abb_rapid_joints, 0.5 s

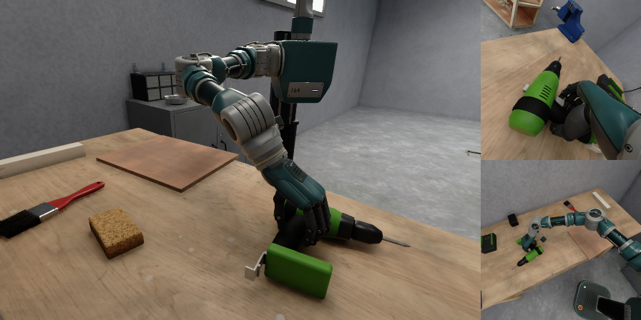R joints 84 42 -91 64 -68 53 137, 681 -190 34, 1 0 -100, 57 82 1, 43, tips 14 18 124, 22 84 125, 4 69 124, -13 70 122, -28 71 109. Torso joints 680. Camera 1047 -353 337, -91 13 -40, 13 99 3
MoveAbsJ [83.7,42.2,-91.1,63.6,-67.8,52.8,136.6], vmax, fine, tool0;
g_MoveTo 43.3;
Set_thumb [14.3,17.8,124.4];
Set_index [21.7,83.8,125.5];
Set_middle [4.2,68.5,124.1];
Set_ring [-12.7,69.6,122.2];
Set_little [-27.9,71.3,109.1];
Set_torso [679.9];

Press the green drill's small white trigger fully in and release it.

MoveAbsJ [82.7,39.5,-89.8,57.3,-65.8,55.2,131.6], vmax, fine, tool0;
g_MoveTo 69.2;
Set_thumb [14.9,1.6,124.1];
Set_index [21.0,96.7,125.4];
Set_middle [4.2,87.4,125.2];
Set_ring [-12.7,88.3,122.0];
Set_little [-27.5,88.5,109.1];
